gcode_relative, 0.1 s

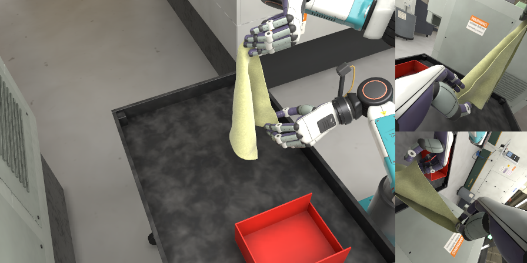R 556 -121 1248, 95 -13 -30, 6 97 -24, 0, tips 17 48 120, 21 62 122, 4 49 124, -13 50 120, -28 52 107. L 506 -83 1038, 51 -74 -44, -82 -57 0, 35, tips 15 -23 122, 21 -72 123, 4 -72 123, -13 -73 120, -27 -74 107. Camera 854 437 1698, -19 -64 -74, -93 36 -8

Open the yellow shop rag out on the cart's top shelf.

T1 G91 G1 X0.6 Y-1.3 Z0.0 A0.0 B0.0 C-0.1 S0.0
T2 G91 G1 X0.7 Y-1.2 Z0.0 A0.0 B0.0 C-0.1 S34.7
